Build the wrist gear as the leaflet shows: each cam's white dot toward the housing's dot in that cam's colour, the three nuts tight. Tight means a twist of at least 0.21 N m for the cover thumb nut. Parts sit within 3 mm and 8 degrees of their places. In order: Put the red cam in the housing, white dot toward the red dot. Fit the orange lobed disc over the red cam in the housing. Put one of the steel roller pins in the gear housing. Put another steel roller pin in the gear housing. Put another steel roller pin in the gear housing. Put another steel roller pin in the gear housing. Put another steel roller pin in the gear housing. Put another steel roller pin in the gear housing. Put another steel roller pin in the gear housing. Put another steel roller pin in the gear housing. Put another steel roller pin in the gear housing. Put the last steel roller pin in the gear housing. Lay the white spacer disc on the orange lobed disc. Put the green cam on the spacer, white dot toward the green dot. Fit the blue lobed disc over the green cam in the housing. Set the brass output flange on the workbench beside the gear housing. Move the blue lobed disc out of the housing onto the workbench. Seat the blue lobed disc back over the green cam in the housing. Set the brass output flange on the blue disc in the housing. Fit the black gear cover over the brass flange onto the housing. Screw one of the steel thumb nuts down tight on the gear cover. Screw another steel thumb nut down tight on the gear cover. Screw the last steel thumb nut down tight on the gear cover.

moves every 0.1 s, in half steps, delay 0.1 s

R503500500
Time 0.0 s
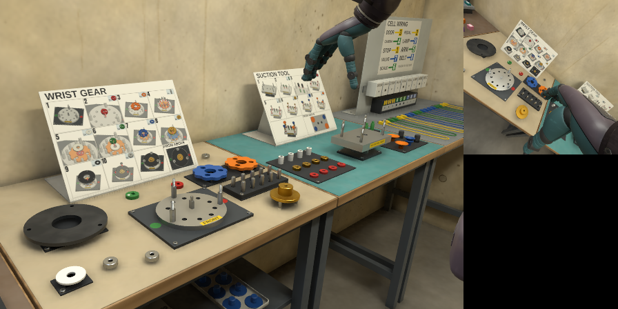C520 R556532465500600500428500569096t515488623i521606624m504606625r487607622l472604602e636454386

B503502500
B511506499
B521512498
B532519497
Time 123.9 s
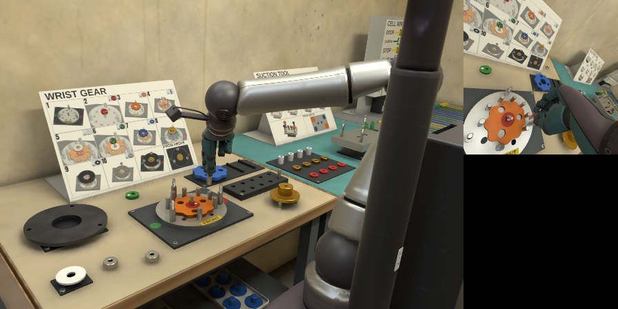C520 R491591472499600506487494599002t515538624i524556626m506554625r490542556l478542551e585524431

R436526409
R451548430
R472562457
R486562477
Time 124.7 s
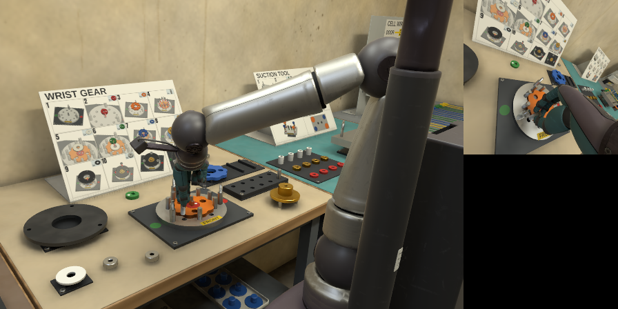C520 R479603456500600506487494599002t515538624i524556626m507554626r490543556l478542551e567519416

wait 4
R503498503
hold
hold
hold
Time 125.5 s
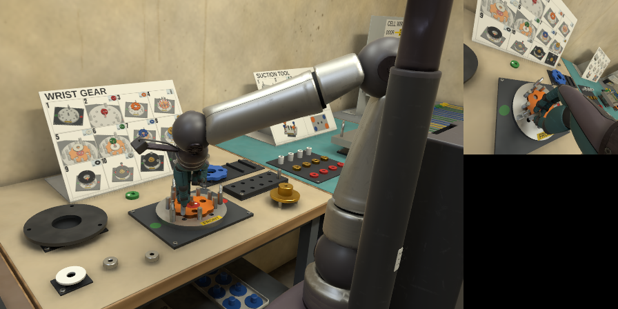C520 R479603456499600506487494599002t514538624i524556626m507554626r490543556l478542551e567519416

R503500500
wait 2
R503498497504500499500
R504498496507500496500
R504498496507500496500
R503500497
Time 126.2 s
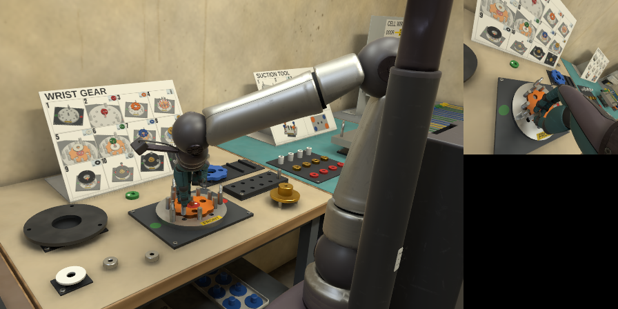C520 R479603456500600508487492599002t514538624i524556626m507554626r490543556l478542551e567519415

R503506500
R503510500
R503512500
R503512500
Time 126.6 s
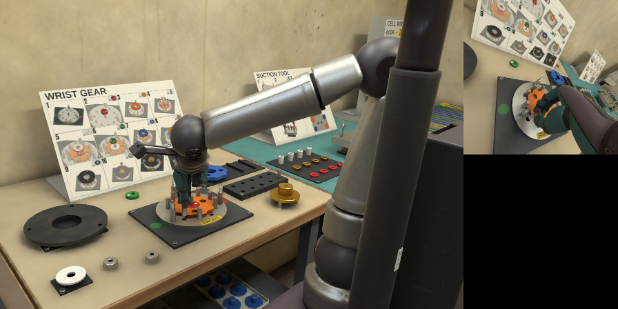C520 R479604455502600510487491599002t514538624i524556626m507554626r490543556l478542551e565518414

R501514501
R501514501
R501514501
R503514500
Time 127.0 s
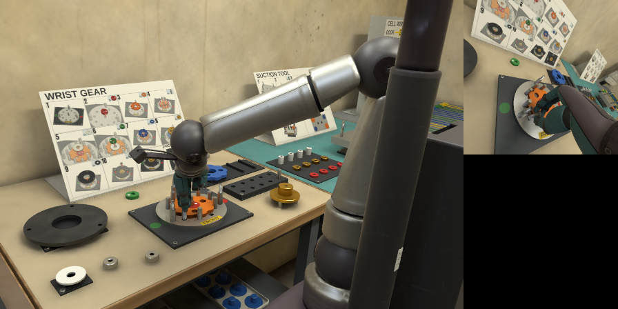C520 R479606456502600510487491599002t514538624i524556626m507554626r490543556l478542551e564518412

R503514500
R503512500
R501508501
hold
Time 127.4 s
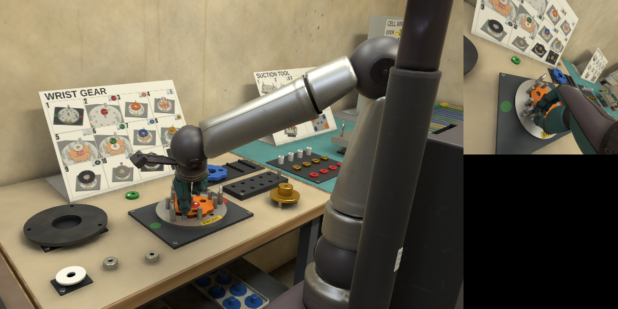C520 R479609455502600510487491599002t514538624i524556626m507554626r490543556l478542551e562518410

hold
R503500500
hold
hold
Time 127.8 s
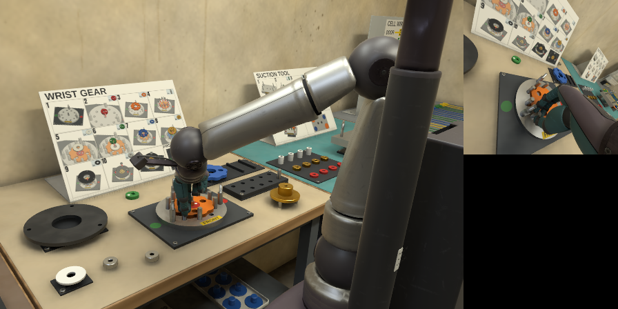C520 R479609456502600510487491599002t514538624i524556626m507554626r490543556l478542551e562518409

hold
Rt501508497i499494498m499497498
Rt500503499i500498499m500499499
Rt500499500i500501500m500501500
Rt500497500i500503500m501503500
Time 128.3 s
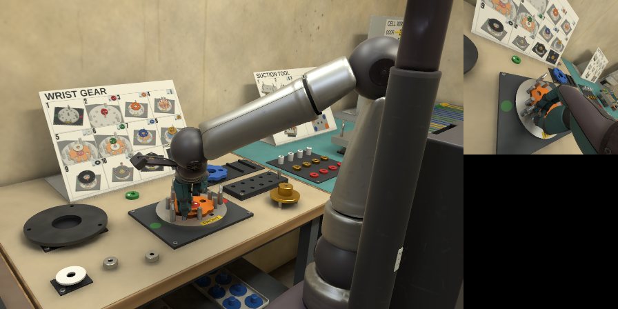C520 R479609456501600510487491599003t514537624i525556626m506554626r490543556l478542551e562518409

Rt500495500i500505500m500505500
Rt500493500i500506500m500509500r500498503l501498502
Rt500496500i499505500r500497504l501497504
Ri499502500m500504500r500499505l500498504
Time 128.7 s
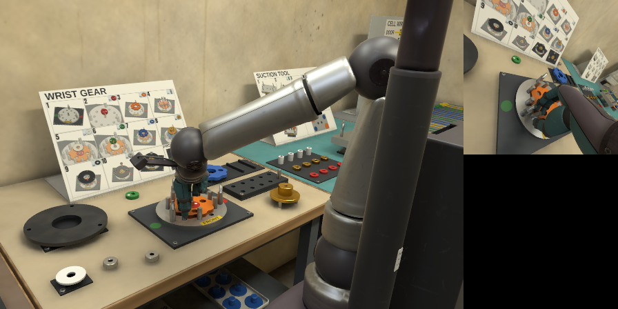C520 R479609456502600510487491599015t514531624i524562626m506561626r490542557l478541552e562518409

Rm500500499r500499503
Rm500499500r500500502l500500502
R501494501r500500502
R501480501r500500502l500500502
R503462503r500500502
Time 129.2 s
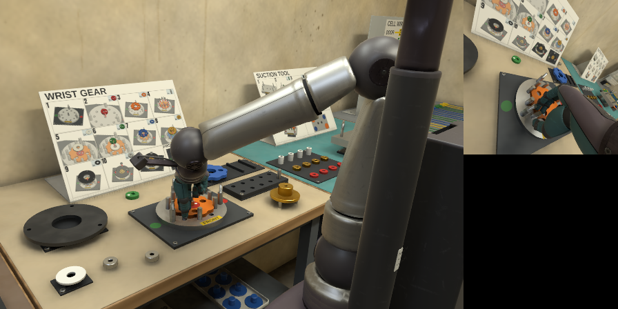C520 R479609456502600510487491599017t514531624i524563626m506563625r490541562l478540556e562518410

R514442514r500500502l500500502e546504556
R531434531r500500502e566510573
R555448558r500500502
R573468580499500501500l501500501
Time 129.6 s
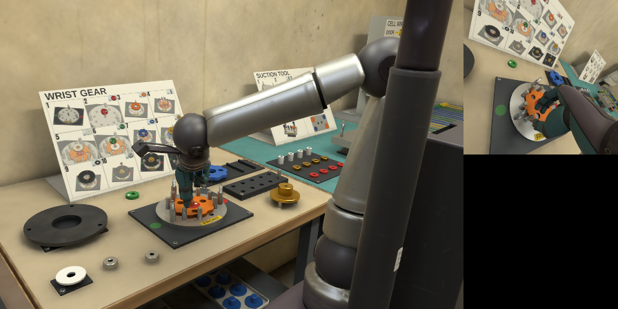C520 R481601457502600509487491599017t514531624i524563626m506563626r490541564l478540558e568519418

R584488594i500499500
R590496600e597540559
R591500598e593542543
R592500600500500500500e589542530
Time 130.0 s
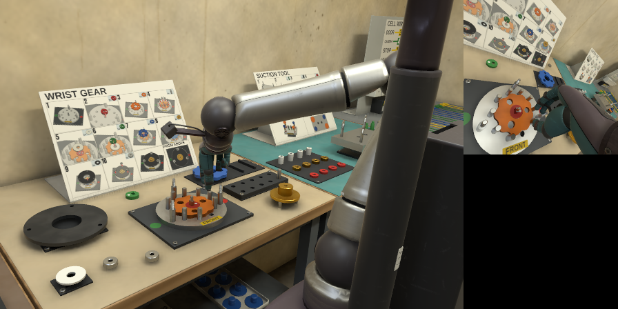C520 R493597472501600508487492599017t514531624i524562626m506563626r490541566l479540559e584524431

R591500598499500501500e592554542
R591500601e592562547
R590500600e584564540
R591500601e573558523
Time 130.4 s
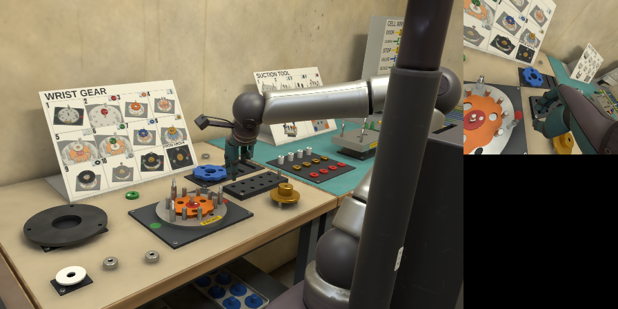C520 R508597488500600508487492599017t514531624i524562626m506563626r490541566l479540559e600533438

R591500598500500500500e565552512
R591500598e558548508
R590500600499500501500e551546506
R590502600e544544507
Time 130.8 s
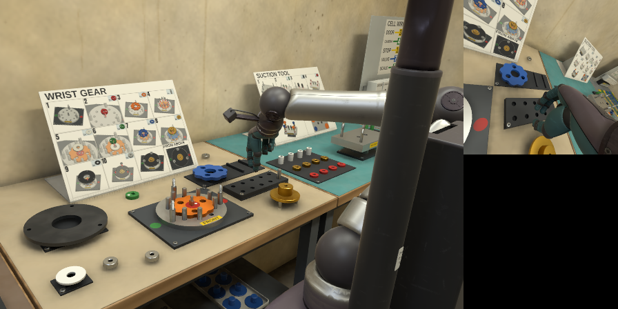C520 R523597505500600507486493599017t514531624i524562626m506563626r490541566l479540559e612542441

R585504596e538542510
R580510587e532540513
R562526566500500500500e525534514
R539540543e518528513
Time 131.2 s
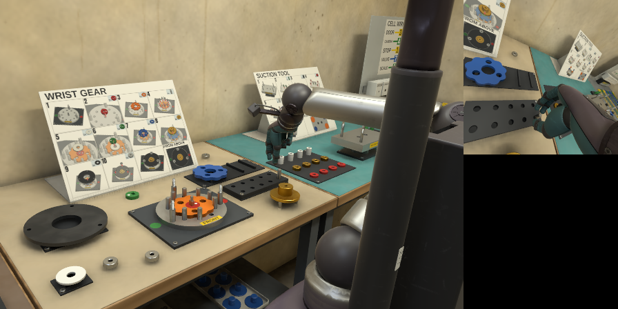C520 R537598521499600506487494599017t514531624i524562626m506563626r490541566l479540559e619549443

R521534521
R507520507
hold
hold
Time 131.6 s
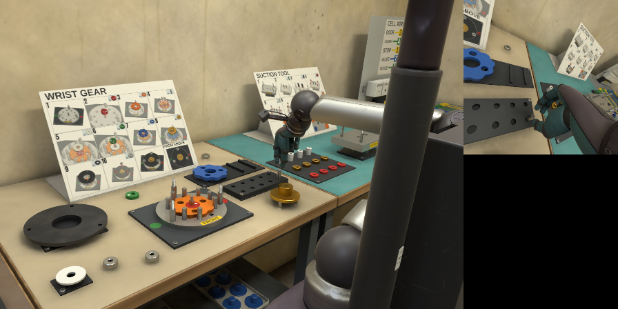C520 R543603527499600506486494599017t514531624i524562626m506563626r490541566l479540559e621553445

hold
hold
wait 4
R497516497
R497532497
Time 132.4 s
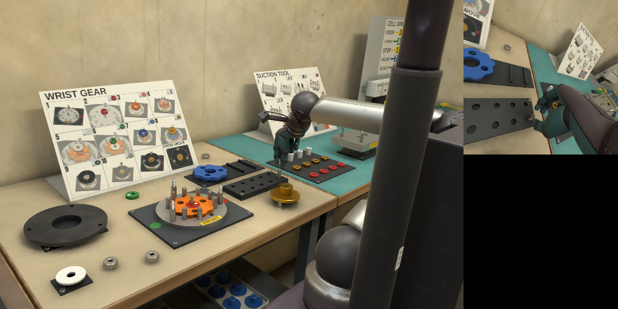C520 R543604527499600506487494599017t514531624i524562626m506563626r490541566l479540559e621553445

R496538499
R497530500
R499520499
hold
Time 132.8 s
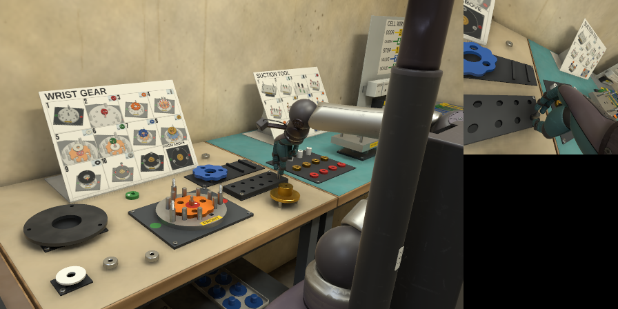C520 R542609527499600506487494599017t514531624i524562626m506563626r490541566l479540559e621553446

R501502499
hold
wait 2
Rt501505500i500494500m500494500
hold
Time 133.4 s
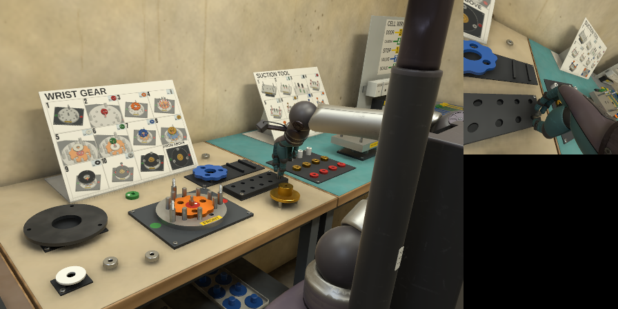C520 R542610527499600506487494599016t514531624i524562626m506563626r490541566l479540559e621554446

Rt500505500i500493500m500494500
Rt500505500i500493499m500494499
Rt500500499m500494500
Rt500503499i500497499m500498499
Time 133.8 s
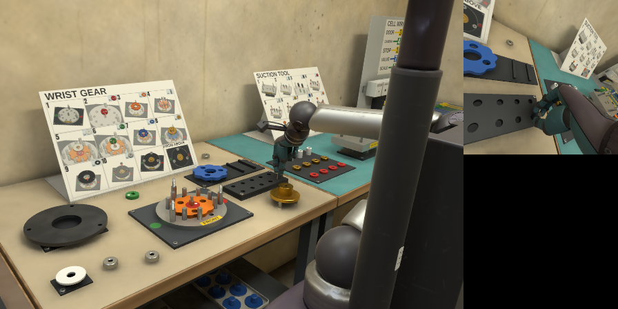C520 R542610527499600506487494599005t515535625i524555626m507556626r490541566l479540559e621554446

Rt501509497i499497498m499498498r500500499l500500499
Rt501515496i499496498m499497497r500500497l500500497
Ri498495498m499495497
Ri498494498r500500497
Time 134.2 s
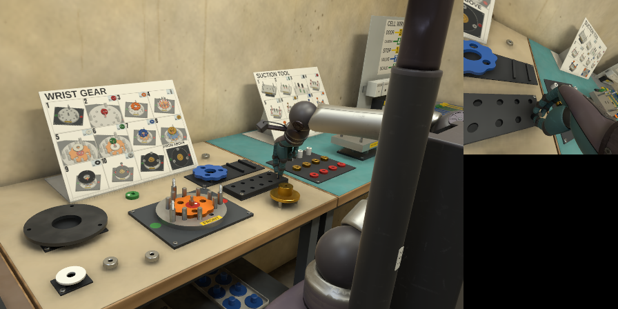C520 R542610527499600506487494599002t515537624i524554625m506556625r490541564l479540557e621554446

Rm500493497r500500497l501501498
R499488499l501501498
R499472499r500500497l501501498e501500499
R496446493500496500500r500500497l500500498
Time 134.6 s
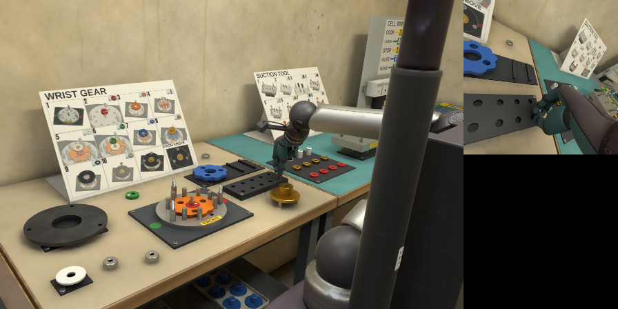C520 R542609527499600506487494599002t515537624i524554625m506555625r490541561l479540555e621553446

R489424483500488500500
R473424462500482500500r500501497l500500498
R451442433500476500500e503494486
R433468409500474500500e500494489
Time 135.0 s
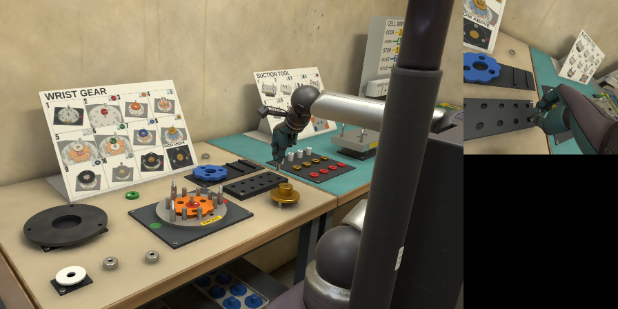C520 R540598524499600506480494598002t515537624i524554625m506555625r491541557l479541552e621552444

R425486395500474500500r499501499l500501499e499494493
R420494390500474500500e500506511
R419498389500474500500e498518530
R419500389499472501500e491514534
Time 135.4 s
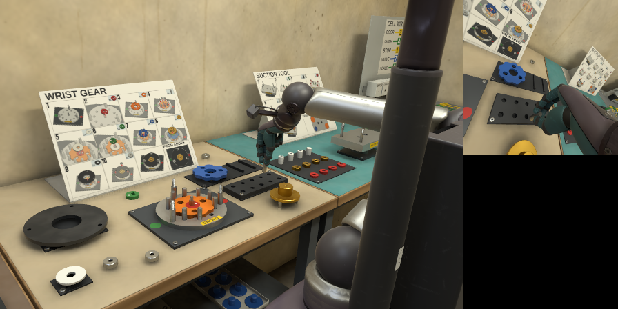C520 R527595507498600506466493594002t515537624i524554625m506555625r490542556l478542551e621551442

R419500389499474501500e481500527
R419500389497474500500e472486522
R419500389499474499500e463478522
R420498390500472500500
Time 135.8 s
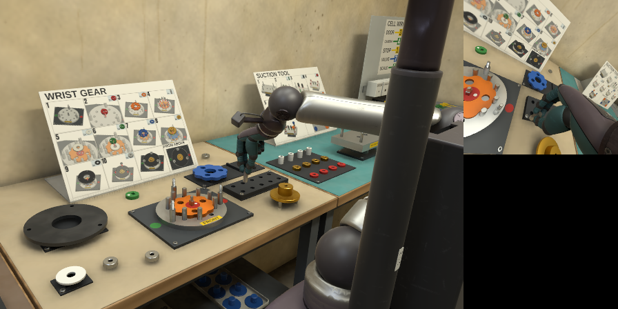C520 R514596489497600506452494588002t515537624i524554625m506555625r490542556l478542551e619552447

R420498390500472500500
R425504395499474501500
R432514405499476501500
R448528427499480501500
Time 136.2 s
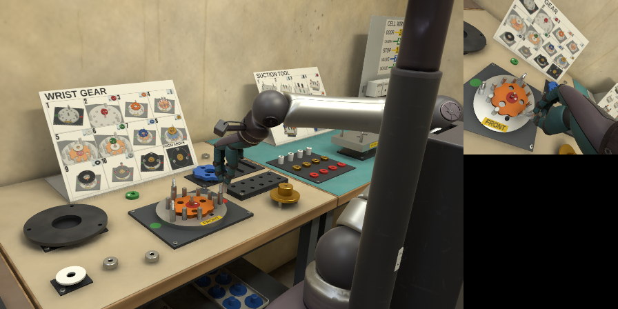C520 R500596471496600505439494579002t515537624i524554625m506555625r490542556l478542551e611547450

R468542453500486500500
R486542477500492500500
R494528491
hold
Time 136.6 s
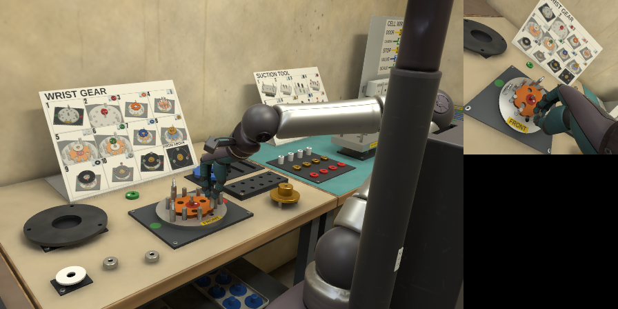C520 R495602463496600505433494574002t515537624i524554625m506555625r490542556l478542551e605544452

R500502500499498501500
hold
hold
hold
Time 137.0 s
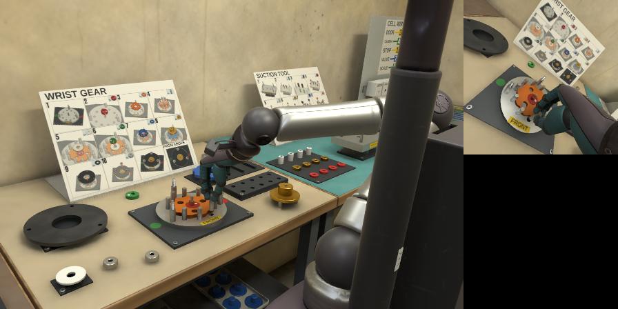C520 R495603463496600504432494574002t515537624i524554625m506555625r490542556l478542551e606544452

R500500497503500497500
R500500497506500494500
R500504497
R499510499
R500512500
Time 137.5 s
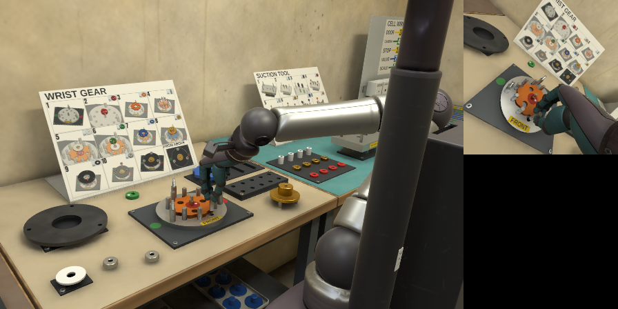C520 R495603463498600506432494573002t515537624i524554625m506555625r490542556l478542551e604543452

R500514500
R500514500
R501514499
R500514497
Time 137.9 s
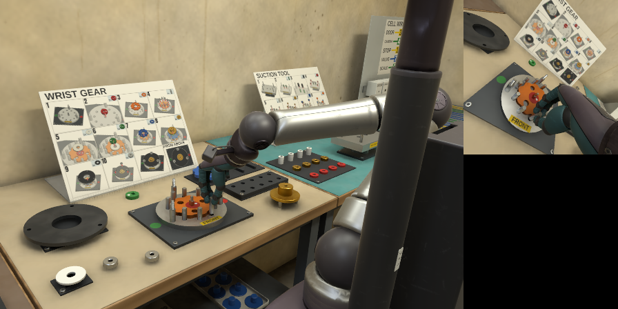C520 R495606463498600507432494573002t515537624i524554625m506555625r490542556l478542551e604542451

R501514499
R500514500
R500512500
R500508500
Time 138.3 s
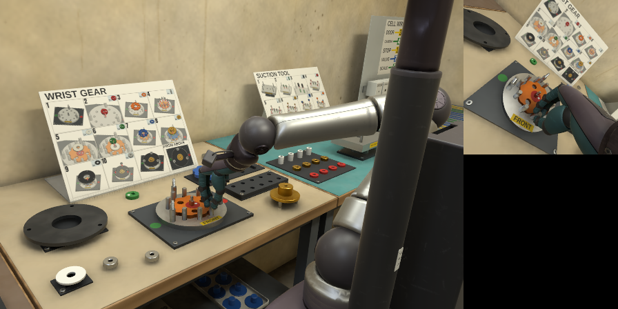C520 R495608463498600507432494573002t515537624i524554625m506555625r490542556l478542551e603542451

R501504499
hold
R501500499
hold
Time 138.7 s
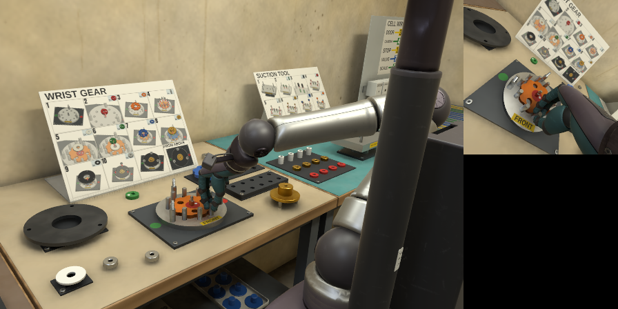C520 R495609463498600507432494573002t515537624i524554625m506555625r490542556l478542551e603542451

hold
Re497508517
Re495526541
Re494544562
Re492556572
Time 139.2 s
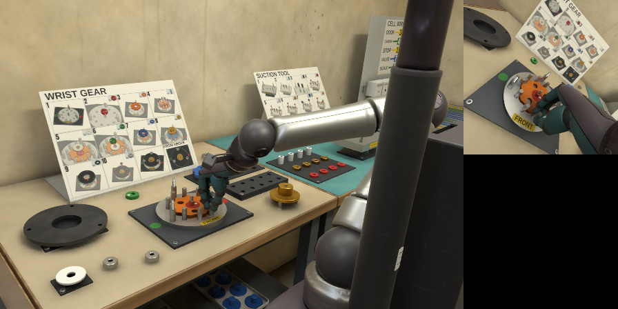C520 R495609463498600507432494573002t515537624i524554625m506555625r490542556l478542551e603543454

Rt500510496m500494497r500501500e488560571
Rt500505498i499497499m500497498e487550558
Rt500499500i500501500m500501500r500499500
Rt500498500i500503500m500503500r500499500
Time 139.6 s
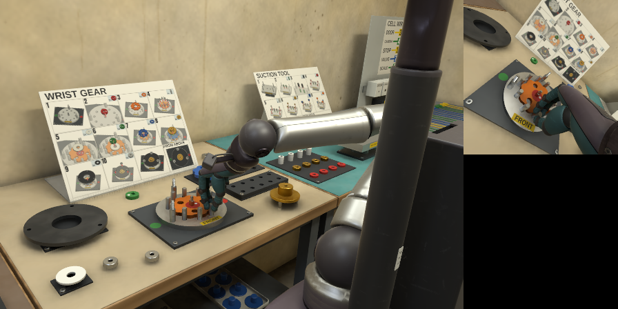C520 R495609463498600507432494573003t515537624i524554625m506555625r490543556l478542551e602552465

Rt500496500i500505500m500504500
Rt500494500i500508500m500506500r500499502l500499501
Rm500505500r500499504l500499503
Rt500498500i500504500m500503500l501497504
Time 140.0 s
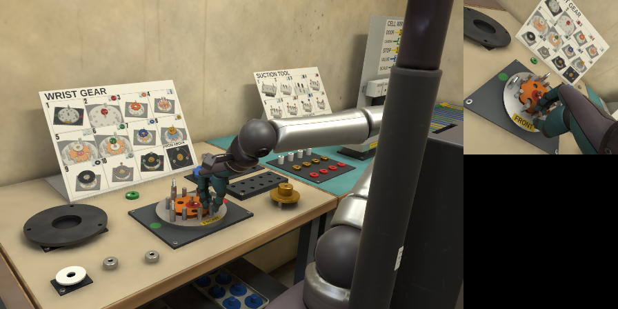C520 R495609463498600507432494573014t515532624i524560625m506561625r490541557l478541552e601553467

Rr500500506l501499505
Rr500500505
R501498499i500499500r500500504l500500503
R501486499r500500502
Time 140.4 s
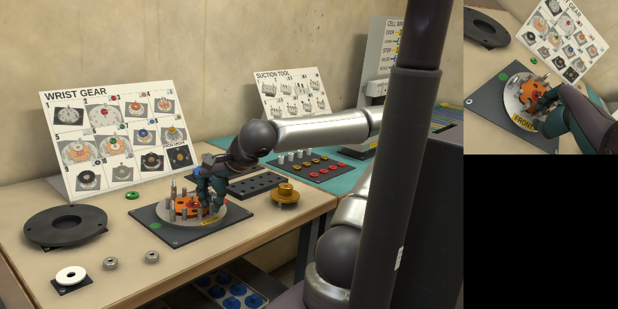C520 R495609463498600507432494573017t515531624i524563625m506563625r490540564l479539557e601553467

R501470499r500500502l500500502
R489452489499500499500
R471444470
R444452446e428448492
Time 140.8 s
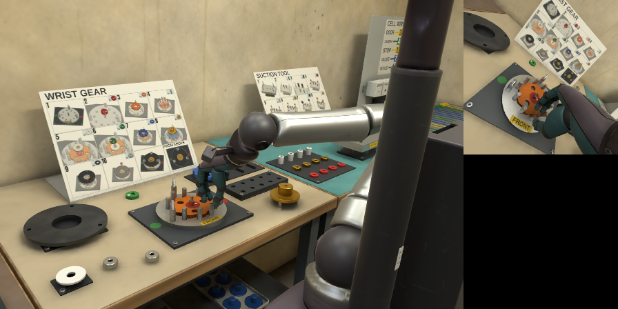C520 R494604462498600506432494573016t515531624i524562625m506563625r490540566l479539559e601553466

R423470424
R409486410497500500500
R405494403
R403498402
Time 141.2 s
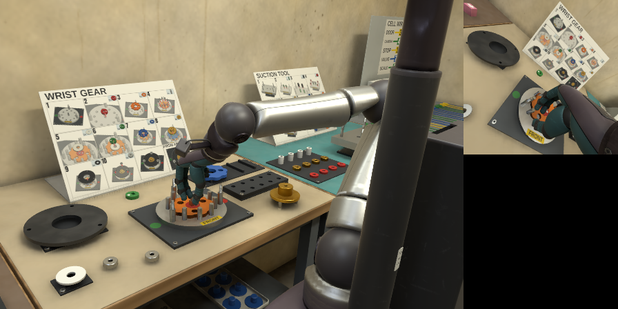C520 R481599450499600505432495573016t515531624i524562625m506563625r490540566l479539559e587543464

R405498403499500501500e378434438
R405498403e378448438
R405498403496500501500e380458435
R403498404e385468431
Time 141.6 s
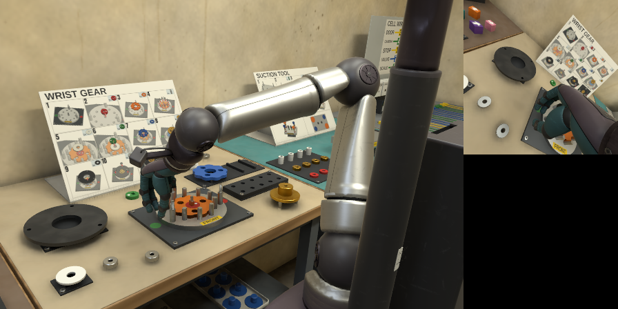C520 R465599434499600504432496574016t515531624i524562625m506563625r490540566l479539559e566531454

R406498404e385482440
R406498404499500501500e380496452
R406498404e377510461
R407502406499500501500e374524469
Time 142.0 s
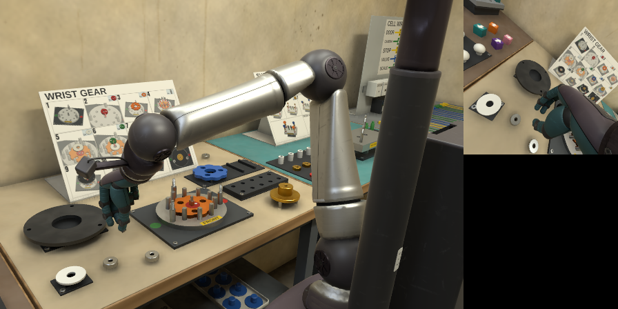C520 R449599419500600503433498574016t515531624i524562625m506563625r490540566l479539559e546527444

R413512409e376534473
R430528426499500501500e394538481
R455548449e421534488
R478550474
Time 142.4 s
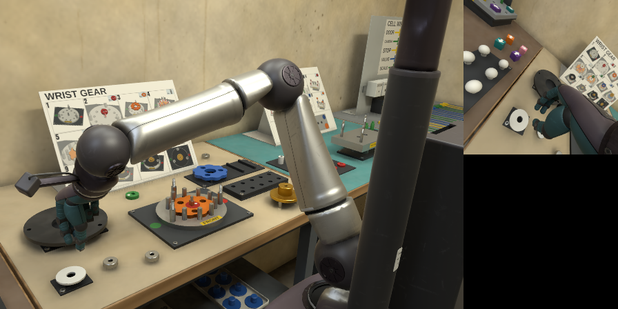C520 R435602405500600502433498574016t515531624i524562625m506563625r490540566l479539559e526532439

R494534489499500501500
R500516497
hold
R501500499
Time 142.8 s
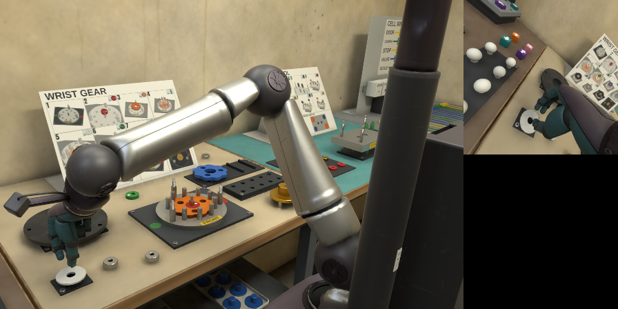C520 R433608402499600501433498574016t515531624i524562625m506563625r490540566l479539559e520535438

hold
Rt500494500i500507500m500506500
R507498496t500482500i500519500m500518500
R510498493t500477500i500523500m500523500
R509500492i500518500
